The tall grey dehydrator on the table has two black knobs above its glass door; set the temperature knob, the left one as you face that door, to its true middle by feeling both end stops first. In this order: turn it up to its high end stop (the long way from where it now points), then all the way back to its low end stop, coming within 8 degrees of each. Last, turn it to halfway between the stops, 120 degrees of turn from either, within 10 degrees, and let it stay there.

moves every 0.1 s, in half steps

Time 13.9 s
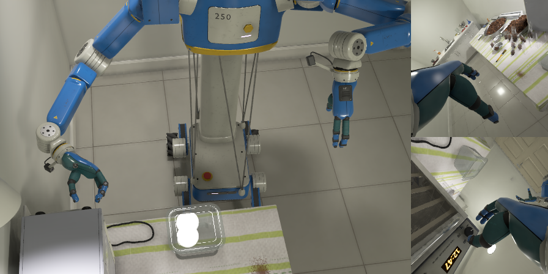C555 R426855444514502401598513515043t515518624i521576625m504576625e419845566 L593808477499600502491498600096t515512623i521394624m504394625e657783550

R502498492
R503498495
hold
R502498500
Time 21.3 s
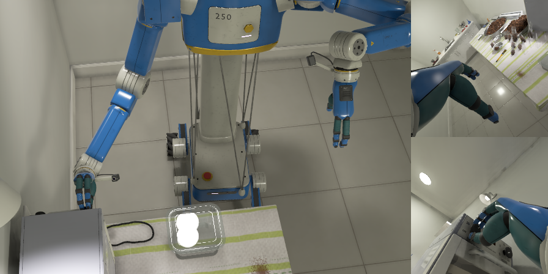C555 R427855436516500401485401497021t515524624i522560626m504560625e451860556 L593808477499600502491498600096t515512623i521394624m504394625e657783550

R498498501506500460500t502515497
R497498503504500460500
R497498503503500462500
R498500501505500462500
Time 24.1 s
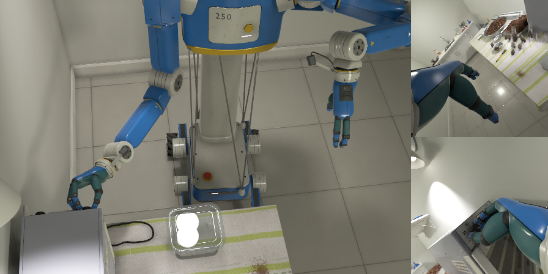C555 R427855436516498401403479485020t516525624i520561626m504559625e476865562 L593808477499600502491498600096t515512623i521394624m504394625e657783550

Re483502504
Re480502507
Re475502508
Rt500517496i500486495m501496499e467500510
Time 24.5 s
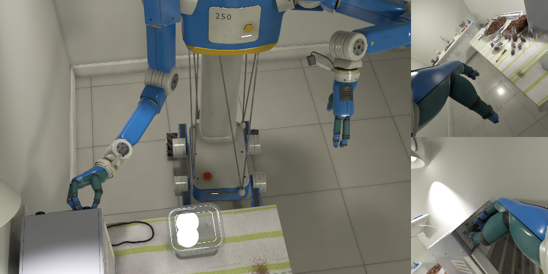C555 R427855436516498401403479485020t516525624i520560626m504559625e472865564 L593808477499600502491498600096t515512623i521394624m504394625e657783550

Rt500519495i500485494m501495498e455500514
Rt500520495i500484494e442498517
Re430494516
Rt501520494e418488515
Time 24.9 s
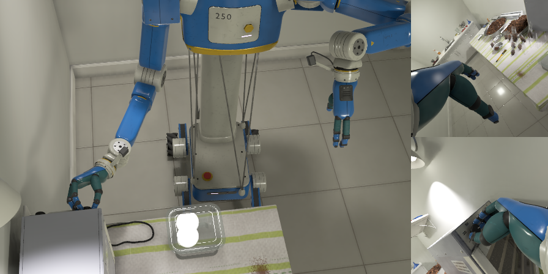C555 R427855436516498401403479485020t515525624i522559626m504560625e461865567 L593808477499600502491498600096t515512623i521394624m504394625e657783550

Re408482513
Re414478508
R498500500501500494500e448484502
R498500500503500488500e486494499
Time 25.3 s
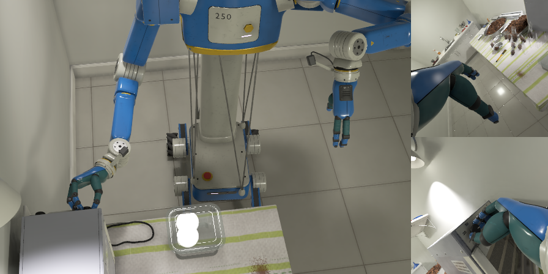C555 R427855436516498401403480485020t515525624i523559626m504560625e445861569 L593808477499600502491498600096t515512623i521394624m504394625e657783550

R498500500502500484500
R498500500502500482500t503520495
R498498500503500480500
R498498500503500480500e497500497
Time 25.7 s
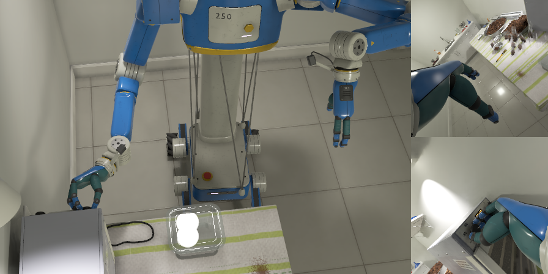C555 R427855436516498401401493485020t515525624i523559626m504560625e446862569 L593808477499600502491498600096t515512623i521394624m504394625e657783550

R498500500502502482500
R498500500502500484500
R499498498501500486500
R498498500500500490500
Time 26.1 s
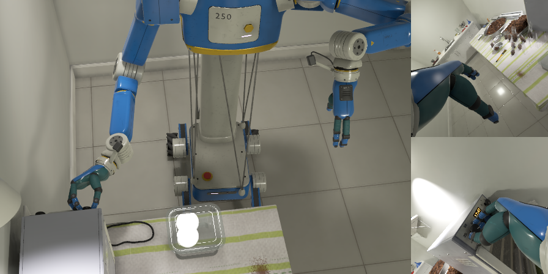C555 R426855436515498401401503485020t515525624i523559625m504560625e445861569 L593808477499600502491498600096t515512623i521394624m504394625e657783550

R498498500500500490500
R498498500502500490500
R498498500502500490500
R498498500500502492500
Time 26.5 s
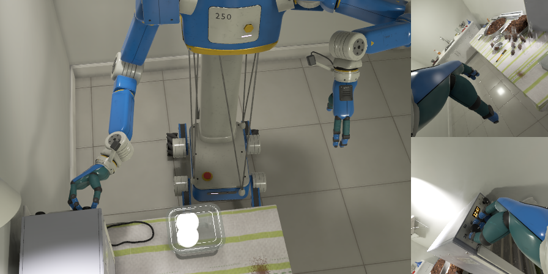C555 R426855436515499401402512485020t515525624i523559625m504560625e444861569 L593808477499600502491498600096t515512623i521394624m504394625e657783550

R499498498500502492500t503521494
R499498498500500490500
R498498500502500490500
R498498500502500490500
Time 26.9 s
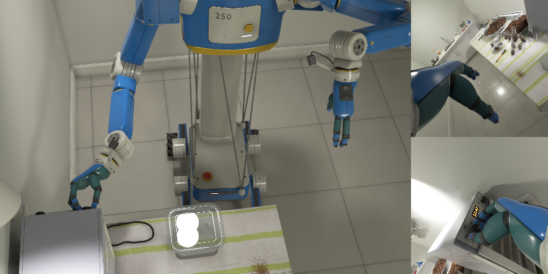C555 R426855436515498401403518485020t514525624i523559625m504560625e443861569 L593808477499600502491498600096t515512623i521394624m504394625e657783550

R498498500500500490500
R498500500500500490500t506521494
R498500500500502490500
R498498500502502490500
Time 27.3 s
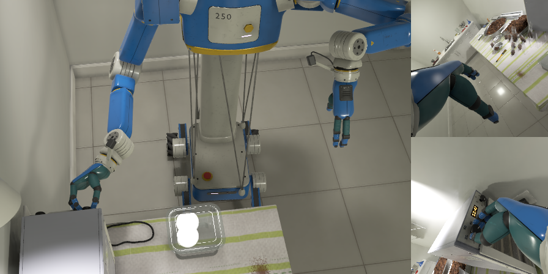C555 R426855436515498401404524485019t513525624i523558625m504560625e442860569 L593808477499600502491498600096t515512623i521394624m504394625e657783550

R499498498502500492500
R498498500500500500500t508521494i497486494
hold
hold
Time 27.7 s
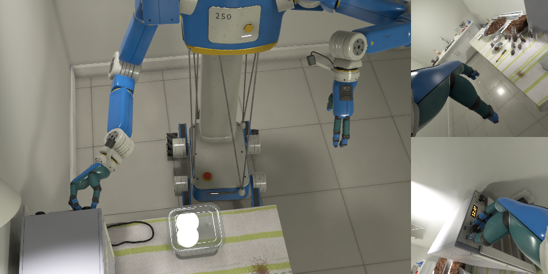C555 R426855436515498401404526485019t513525624i521558625m504560625e442860569 L593808477499600502491498600096t515512623i521394624m504394625e657783550

R500500500
Rt510521494
hold
R500500500499500504500
R500500500498500510500
R500500500498500518500
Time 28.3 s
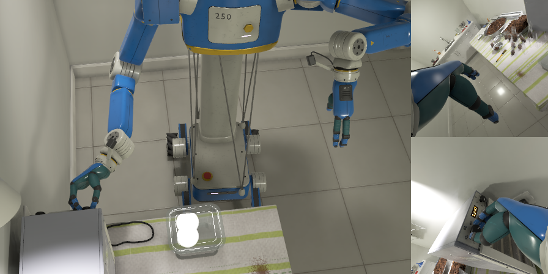C555 R426855436515498401404522485019t515525624i521559625m504560625e443861569 L593808477499600502491498600096t515512623i521394624m504394625e657783550

R500498500498500524500
R500498500496500532500
R500496500495502538500
R500496500493502544500
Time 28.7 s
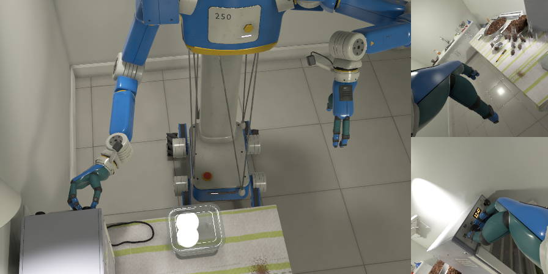C555 R426855437515499401401500485019t519525624i520559625m504558625e445862569 L593808477499600502491498600096t515512623i521394624m504394625e657783550

R500496500492500548500t502521494
R502494499492498550500
R502494499493500552500t499520494m500498499
R502494499493500552500
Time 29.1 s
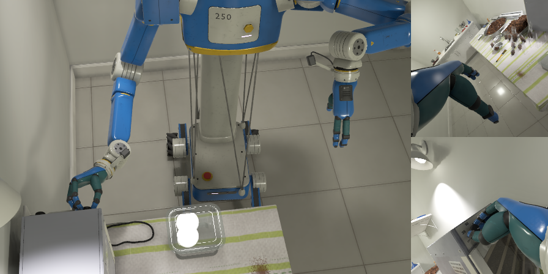C555 R426855437515499401407466486018t521526624i520559625m504558624e442860569 L593808477499600502491498600096t515512623i521394624m504394625e657783550

R502494499492500551500t498520494
R502496499492498551500
R502496499493500552500
R502496499494500550500t498519494m500496499
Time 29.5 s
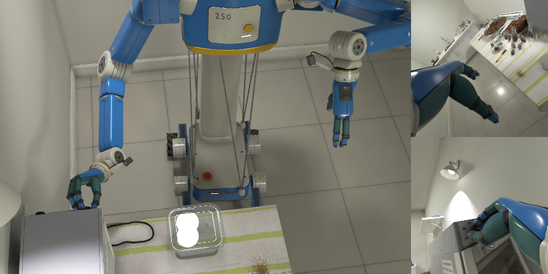C555 R427855437516499401423438488018t519526624i520560625m504559625e434856566 L593808477499600502491498600096t515512623i521394624m504394625e657783550

R502496499493500552500
R502498499493500552500e465472475
R502498499493500552500
R502498499493500552500
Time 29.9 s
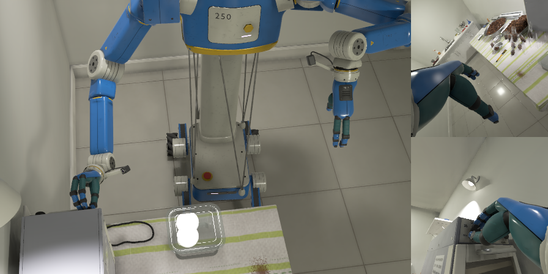C555 R427855437516500401454412493018t517526624i520560625m504559625e427851562 L593808477499600502491498600096t515512623i521394624m504394625e657783550

R502498499493500552500
R502498499493500552500t499519494
R500498498494498550500
R500498498493498552500
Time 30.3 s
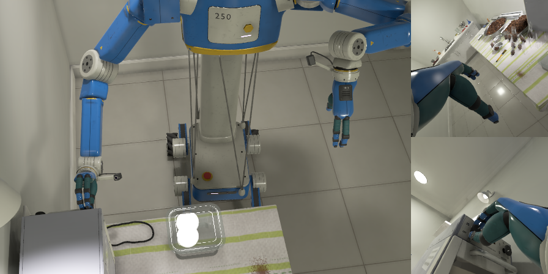C555 R428855437516500401488401498018t517526624i520559625m504559625e423846558 L593808477499600502491498600096t515512623i521394624m504394625e657783550

R500498498493500552500
R500498498493500552500
R500498498493500552500
R500498498493500552500t499519494
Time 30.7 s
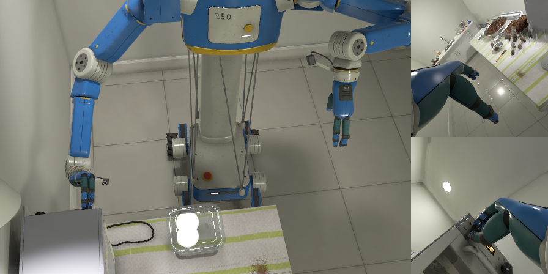C555 R428855437516501401524403503018t516526624i520559625m504559625e419842555 L593808477499600502491498600096t515512623i521394624m504394625e657783550

R500498498493500552500
R500498498493500552500
R499498498493500552500
R499498498493502552500
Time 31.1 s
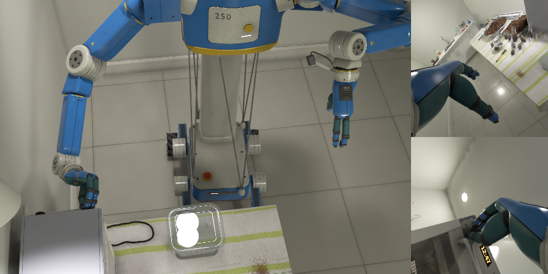C555 R428855437516501401557418508018t515526624i520559625m504559625e415837553 L593808477499600502491498600096t515512623i521394624m504394625e657783550

R499498498493502552500
R499498498493500552500
R499498498493500552500
R499498498493500552500e474462498
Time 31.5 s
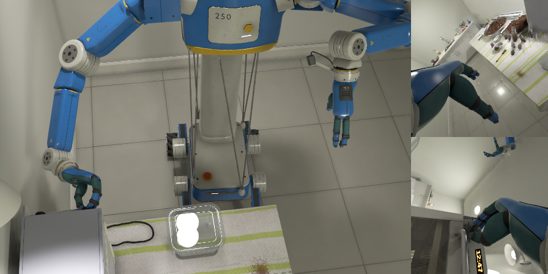C555 R428856437515502401582444511018t515526624i520559625m504560625e410831553 L593808477499600502491498600096t515512623i521394624m504394625e657783550

R498498500493500552500
R499498498493500552500
R499498498492500550500
R499496498493500552500
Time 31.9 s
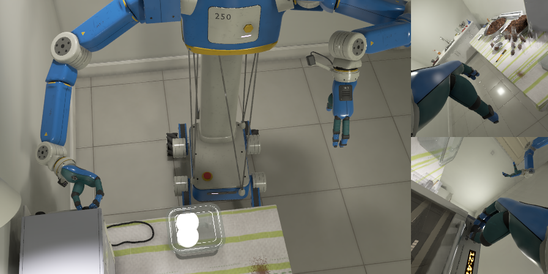C555 R428856437515502401596478514018t514526624i520559625m504560625e405824554 L593808477499600502491498600096t515512623i521394624m504394625e657783550

R499496498493502552500
R498496500493502552500
R498498500492500551500
R498496500492500548500
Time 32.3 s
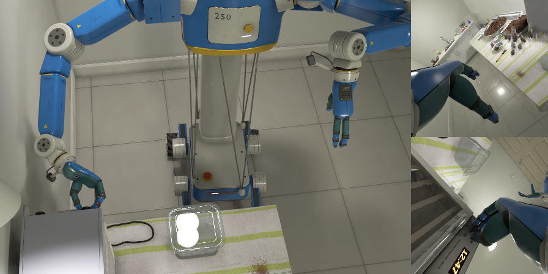C555 R428856437513502401599510514018t514526624i520559625m504560625e401817556 L593808477499600502491498600096t515512623i521394624m504394625e657783550

R500496498494500542500
R500496498495500536500
R500494498496500532500
R502494499497500528500
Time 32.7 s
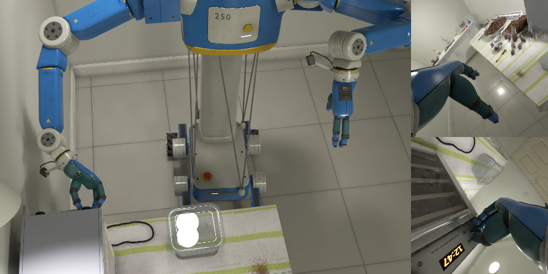C555 R427856437513501401592538513018t514526624i520558625m504560625e399811557 L593808477499600502491498600096t515512623i521394624m504394625e657783550

R502494499497500522500
R502494500497500512500
R502494500499500506500
hold
